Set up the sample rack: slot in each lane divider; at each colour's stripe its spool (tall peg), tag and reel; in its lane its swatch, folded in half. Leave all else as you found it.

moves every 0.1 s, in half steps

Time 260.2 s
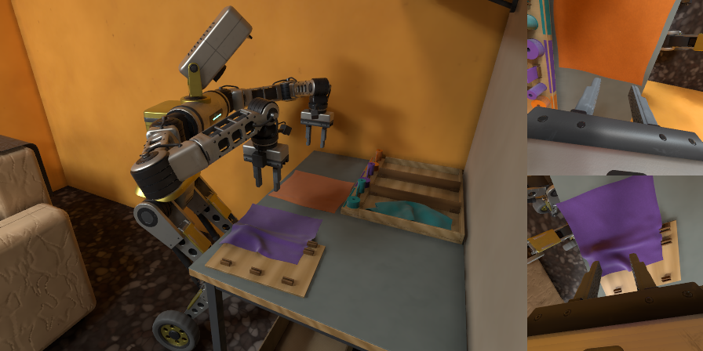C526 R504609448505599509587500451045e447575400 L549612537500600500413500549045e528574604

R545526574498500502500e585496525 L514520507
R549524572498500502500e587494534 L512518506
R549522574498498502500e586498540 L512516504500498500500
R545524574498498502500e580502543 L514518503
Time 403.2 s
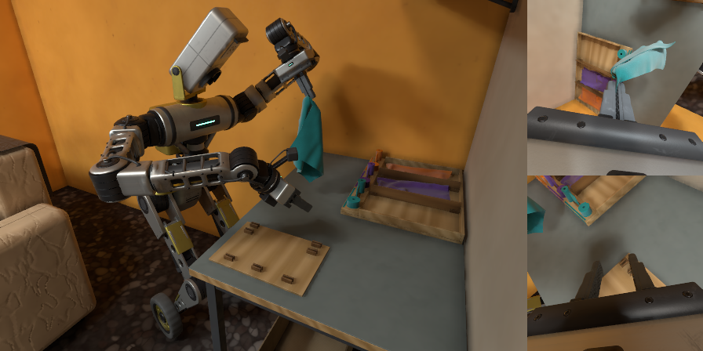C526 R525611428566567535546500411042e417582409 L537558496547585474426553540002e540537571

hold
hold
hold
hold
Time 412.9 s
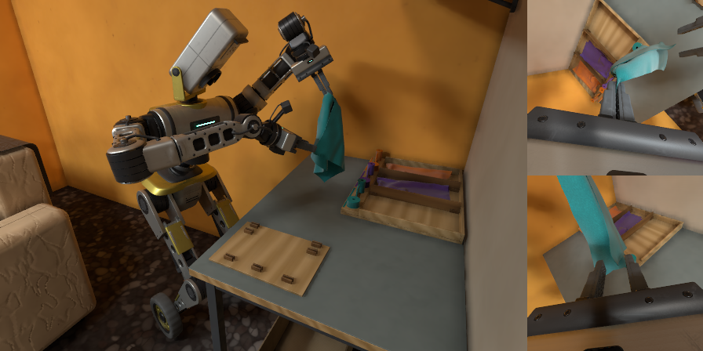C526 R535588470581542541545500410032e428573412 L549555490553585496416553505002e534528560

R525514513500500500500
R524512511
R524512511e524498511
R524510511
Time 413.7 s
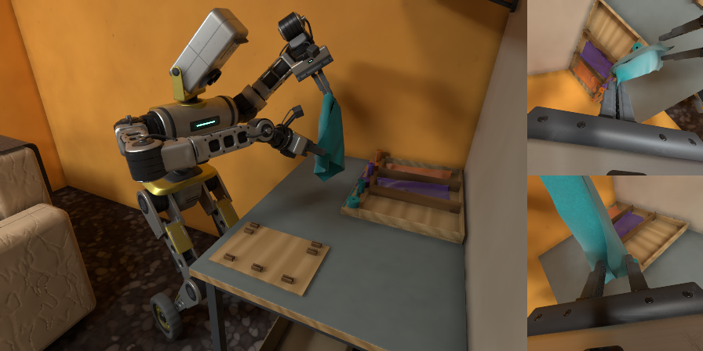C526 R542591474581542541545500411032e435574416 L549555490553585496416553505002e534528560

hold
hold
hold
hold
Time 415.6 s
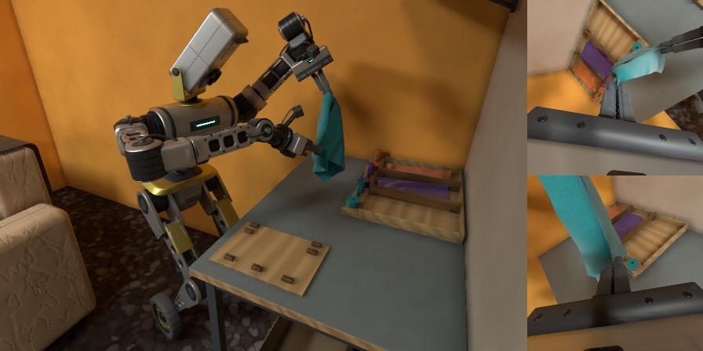C526 R542591474581542541545500410002e435574416 L549555490553585496416553505002e534528560

hold
hold
hold
hold
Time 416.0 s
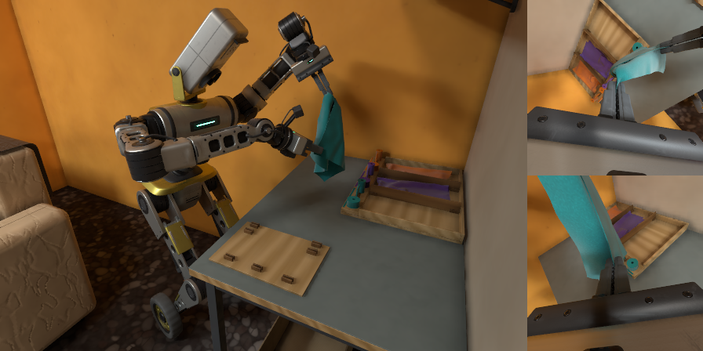C526 R542591474581542541545500410002e435574416 L549555490553585496416553505002e534528560

hold
hold
hold
hold
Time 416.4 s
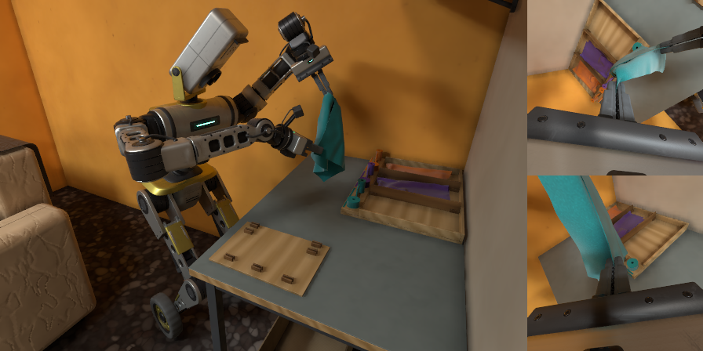C526 R542591474581542541545500410002e435574416 L549555490553585496416553505002e534528560

hold
hold
hold
hold
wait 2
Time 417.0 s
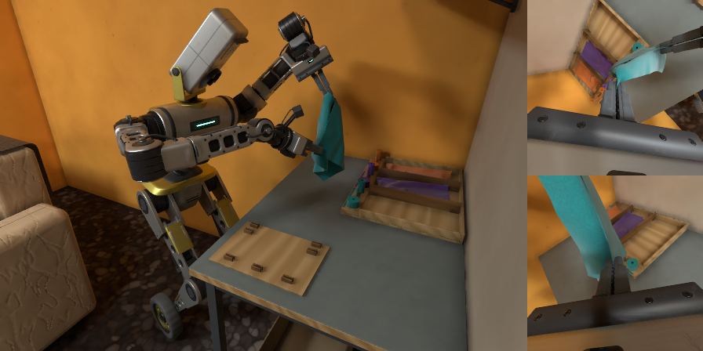C526 R542591474581542541545500410002e435574416 L549555490553585496416553505002e534528560

hold
hold
hold
R492494496496496508500 L502506506502504502500
R482488489491492516500 L502512512502510504500
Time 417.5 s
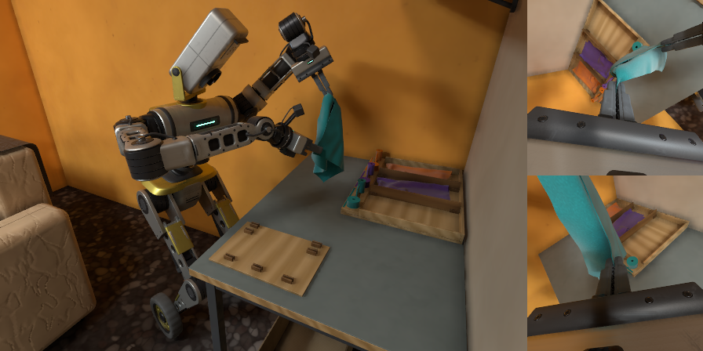C526 R541590473579546541546500411002e435573416 L549555490552585496415552508002e534529560

R479486487489490518500 L501514514500512504500
R478490489487490518500 L501514514500512504500
R476490489487490519500 L501514514502512504500
R476486489489490520500 L501514516502512504500
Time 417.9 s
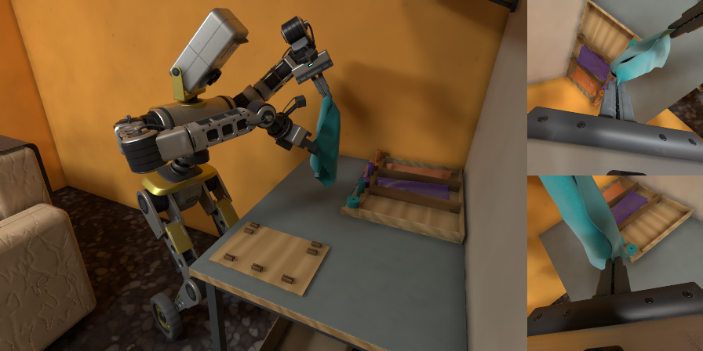C526 R536588470568560542553499415002e434569416 L549558494549587491415550516002e537532565

R476486489489490518500 L499514516500512504500
R478488489489488518500 L499516516500512506500
R478488489489488520500 L499516516502512506500
R478490489487490518500 L499514516502512504500
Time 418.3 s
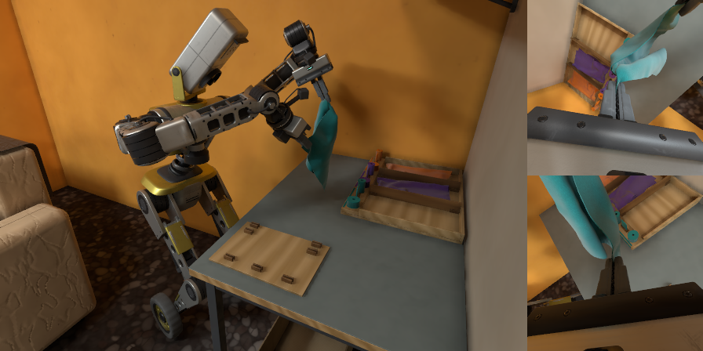C526 R531585468556572542559500420002e435565417 L549562497545588487415547524002e539536570

R482490491484490511500 L499514514502510504500
R488490492478490507500 L497514514502508504500
R492490492476492505500e509464516 L498516512502506504500
R494490494476492505500e507464516 L498516510502506502500
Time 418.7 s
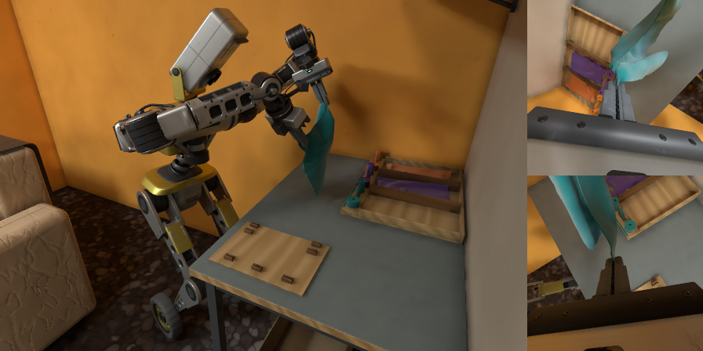C526 R528583466550580533565491424002e437559420 L549565500542589486415545529002e540539574

R492490494476490505500 L498516508502506502500
R490492494474490505500 L498516508502508504500
R490490492474492505500 L498516508502508504500
R490490494476492505500 L498516508500508504500
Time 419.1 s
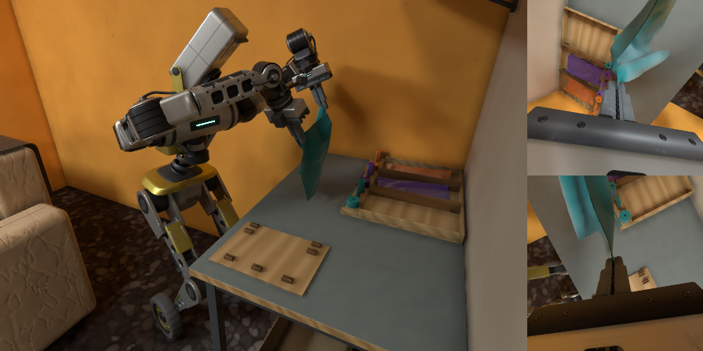C526 R527581464545587520570480432002e438552424 L548568501540590484416543534002e542541576

R490490492476490505500 L498516510500506504500
R492490492476490505500 L498516512502506504500
R492490492476490505500 L496516512502508502500
R492490494476490505500 L498514512502508502500
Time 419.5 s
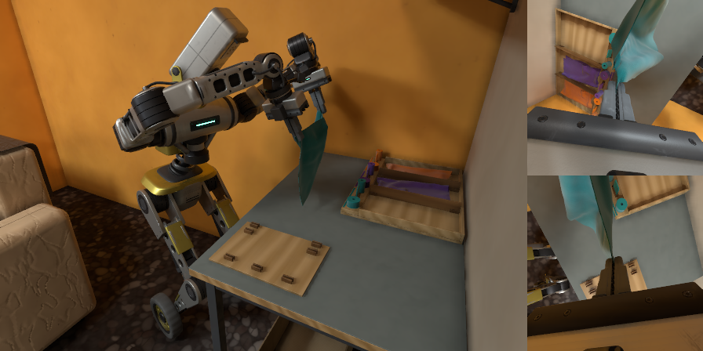C526 R525579463540591508576471441002e440548427 L547572504537591483417541539002e543544579

R492488494476492503500 L498514510502508504500
R492488494476492503500 L498516508502506504500
R490490492476490505500 L496516508502506504500
R492490492476490505500 L496516508502506504500e497506514
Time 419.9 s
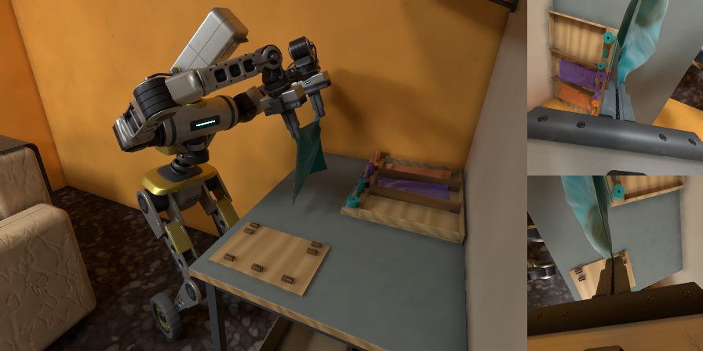C526 R523576461537593494580464453002e441543431 L547575506533593482418538543002e543547582

R494494496 L498510506e498502512
L500502504500502500500
R500500498500500500500
hold
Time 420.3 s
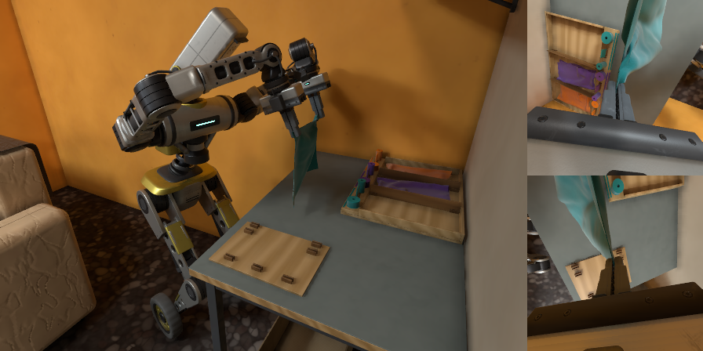C526 R523576461537592491581463455002e441542432 L547576506533593482418537544002e543547583

hold
hold
hold
hold
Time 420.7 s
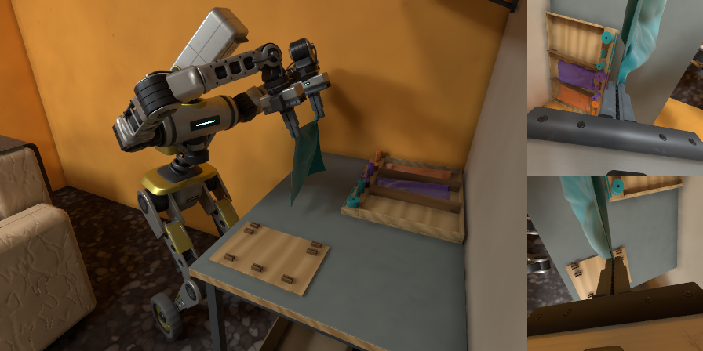C526 R523576461537592491581463455002e441542432 L547576506533593482418537544002e543547583

hold
hold
hold
hold
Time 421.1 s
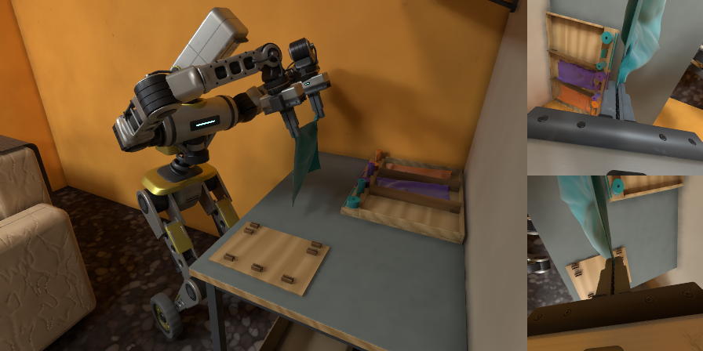C526 R523576461537592491581463455002e441542432 L547576506533593482418537544002e543547583

hold
hold
hold
hold
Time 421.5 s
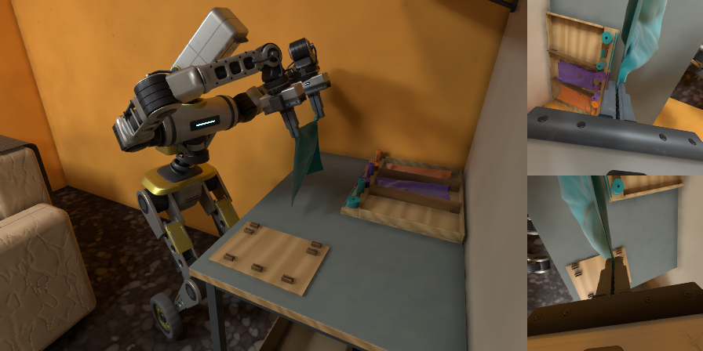C526 R523576461537592491581463455002e441542432 L547576506533593482418537544002e543547583

hold
hold
hold
hold
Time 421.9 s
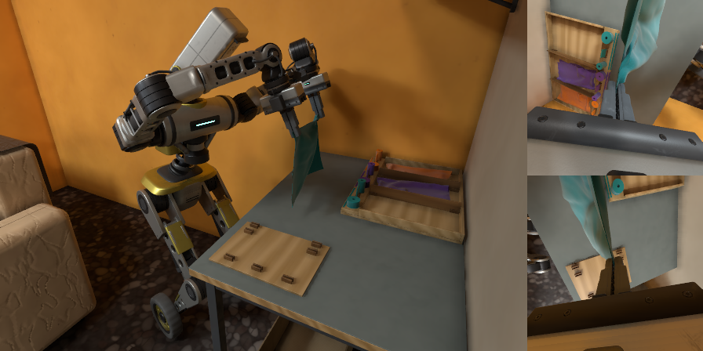C526 R523576461537592491581463455002e441542432 L547576506533593482418537544002e543547583

hold
hold
hold
hold
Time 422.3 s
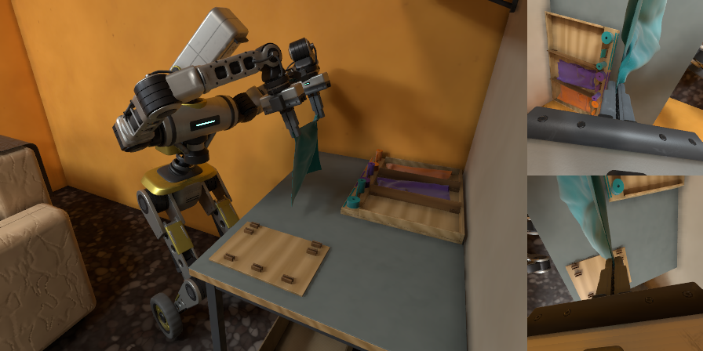C526 R523576461537592491581463455002e441542432 L547576506533593482418537544002e543547583

hold
hold
R516510489498500498500 L520510493500500498500
R531518477496500498500e514506507 L543520484498500496500
R541526472494500498500 L553526482
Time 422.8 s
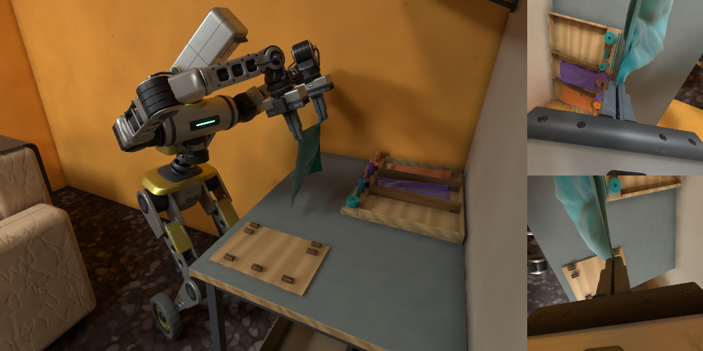C526 R526578458537592490581462456002e442543432 L551578505534592481419539544002e544549583

R541524472 L549524488498500496500
R533528475 L536526489500500498500
R523530481500502502500 L526530489502500502500
R517532483 L520532493
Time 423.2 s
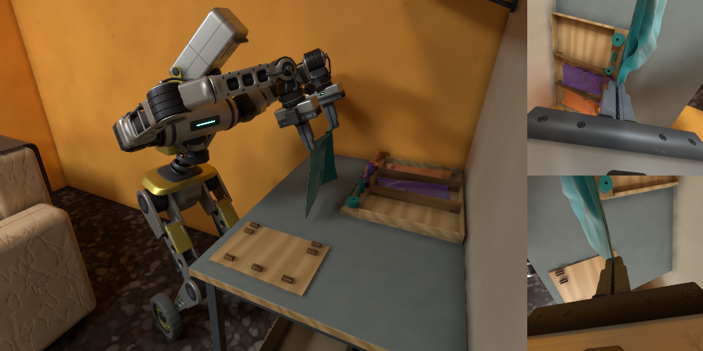C526 R533584454538592488581461456002e447546433 L559584501534592481419539544002e546552582

R515532487502502504500 L516532497504500504500
R500536496506500510500 L502536504506500508500
R484538503507500514500 L486538509509498514500
R471532513507500516500 L471532517511498516500
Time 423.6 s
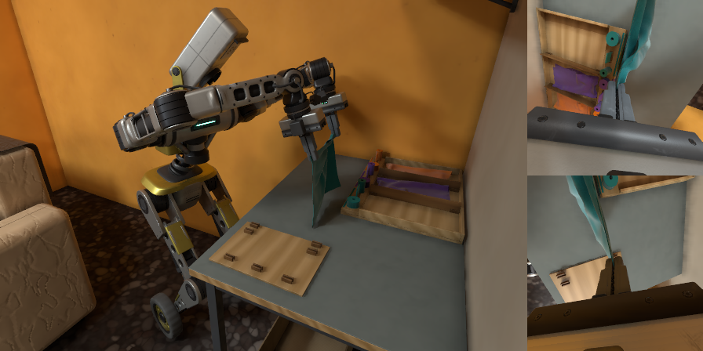C526 R534591454532594492583468455002e449551433 L559591501528595484417532545002e547554581

R465526519507500516500e498502498 L465526521511500516500
R461522520507500518500 L463524525509500516500e498502508
R459520518509502518500 L461524522509500516500
R459522518509502518500 L461522522511500516500
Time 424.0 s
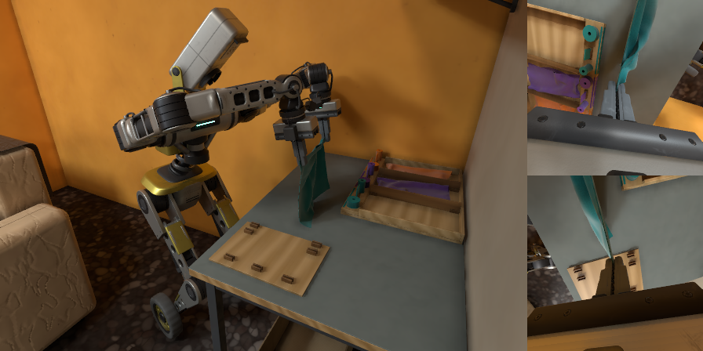C526 R526596458520598497586481453002e449552432 L551596505517598490414520547002e547555582

R459524518509500518500 L461524524511500518500
R459524518509500518500 L461522524509500518500
R459524518509500516500 L461522524509500516500
R459522518509500516500 L463522525511500516500
